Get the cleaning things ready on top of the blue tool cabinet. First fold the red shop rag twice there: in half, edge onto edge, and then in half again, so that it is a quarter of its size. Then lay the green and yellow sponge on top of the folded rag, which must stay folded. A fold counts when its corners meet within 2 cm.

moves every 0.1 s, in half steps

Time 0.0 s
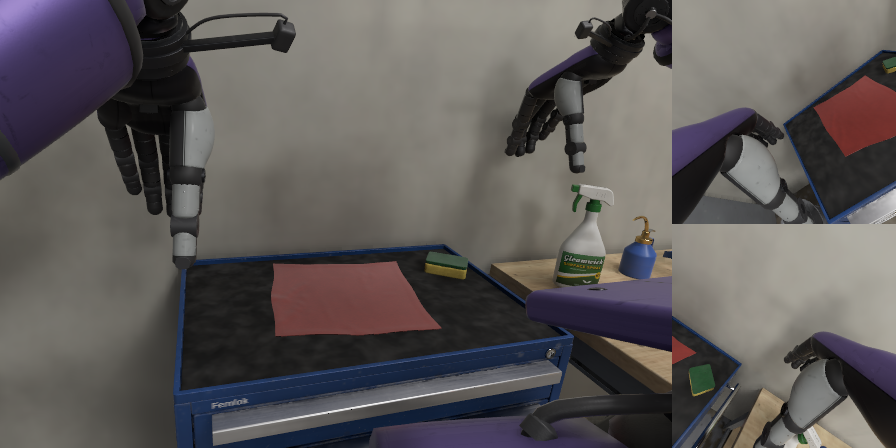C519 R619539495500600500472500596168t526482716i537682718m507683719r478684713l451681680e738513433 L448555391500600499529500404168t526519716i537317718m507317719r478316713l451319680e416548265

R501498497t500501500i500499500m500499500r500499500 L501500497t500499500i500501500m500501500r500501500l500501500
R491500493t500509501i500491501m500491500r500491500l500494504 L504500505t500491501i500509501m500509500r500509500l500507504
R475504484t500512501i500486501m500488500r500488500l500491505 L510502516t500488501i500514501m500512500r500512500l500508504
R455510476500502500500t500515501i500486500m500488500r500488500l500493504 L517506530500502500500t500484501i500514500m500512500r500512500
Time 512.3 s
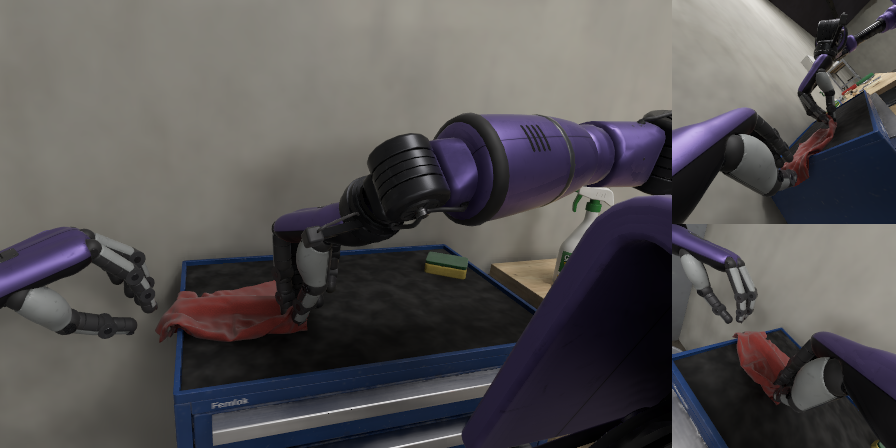C519 R487598412490599514441483579000t526573718i537594721m507589720r478588713l452591691e632523410 L419598406546575548449566445017t526440718i537397720m507395720r478395713l452391691e429600264

L510442516474494527500t501490497i500503499m500504499r500503500l500503500
L526460525475492526500t500499500i500501500m500502500
L545474535477492525500r500499500
L558478543481492524500e500490575
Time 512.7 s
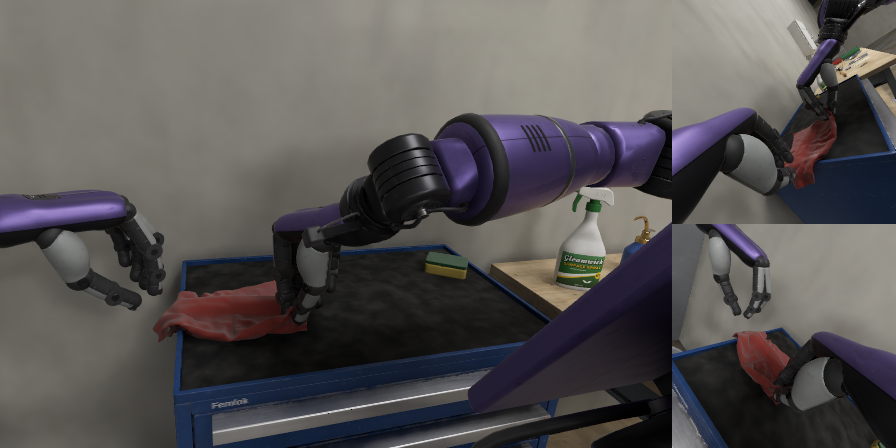C519 R487598412490599514441483579000t526573718i537594721m507589721r478588713l452591691e632523410 L421592409532590531441544432010t527435717i537399719m507398719r478398713l452394691e422583270

L566480546483492523500e507500589
L568486546483494523500t500501500e513502595
L564500542483494523500e515500594
L561518539482496521500
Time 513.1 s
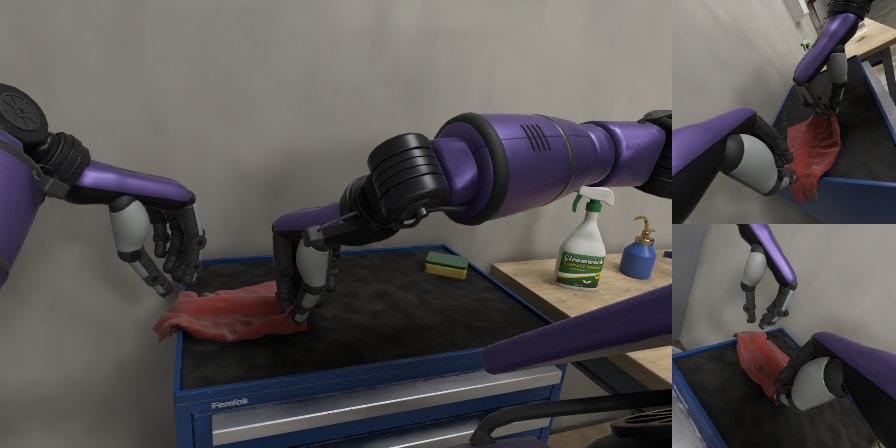C519 R487598412490599514441483579000t526573718i537594721m507589721r478588713l452591691e632523410 L434590419511599511438516423013t526438718i537399719m507399719r478398713l452394691e423581286

L552532532483498519500
L541534525488498515500
L528536513496498508500
L514536503503500501500
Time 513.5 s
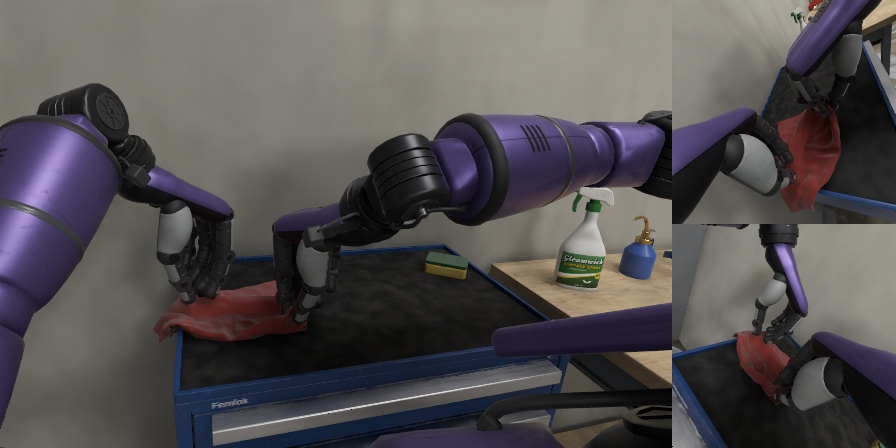C519 R487598412490599514441483579000t526573718i537594721m507589721r478588713l452591691e632523410 L441597424500600498438498421013t526438718i537399719m507399719r478398713l452394691e426580297

L506532498
L503524497
L504512499
L503506497
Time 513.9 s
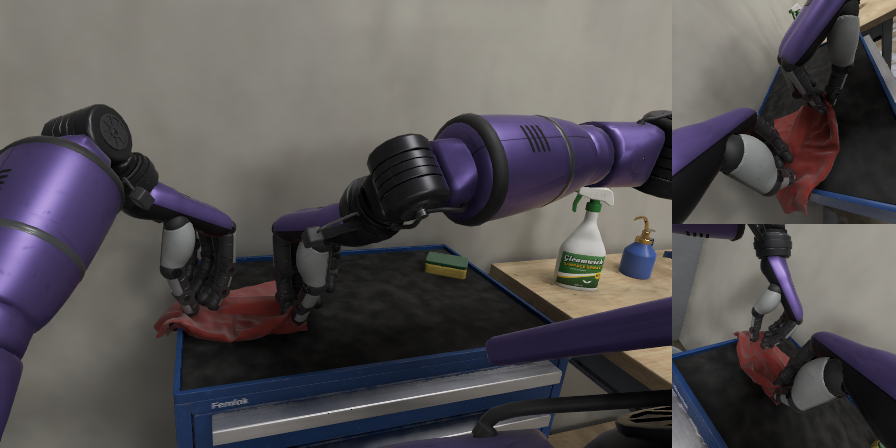C519 R487598412490599514441483579000t526573718i537594721m507589721r478588713l452591691e632523410 L442603424500600500438500421013t526438718i537399719m507399719r478398713l452394691e426583294

L503502501
L505502509m500499500
L510502516
L514500520i500498501
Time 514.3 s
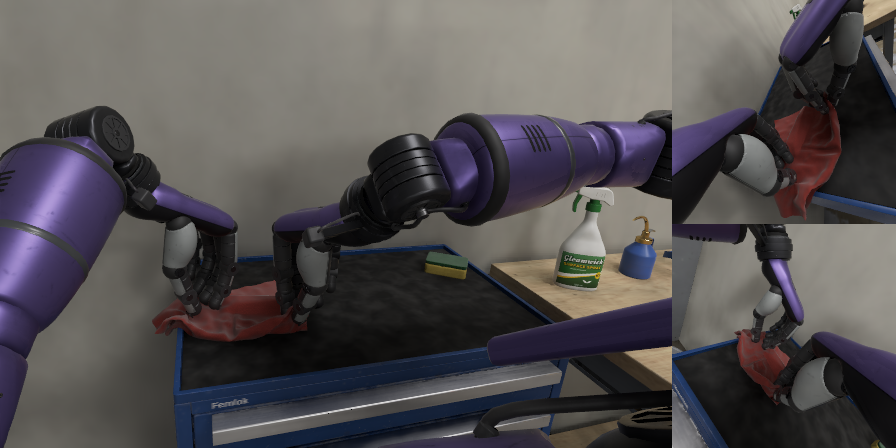C519 R487598412490598514441483579000t526573718i537594721m507589721r478588713l452591691e632523410 L443604426501600500438500421012t526438718i537400719m507399719r478398713l452394691e426583296

L513500525
L514502527
L512502521m500499501
L509500514
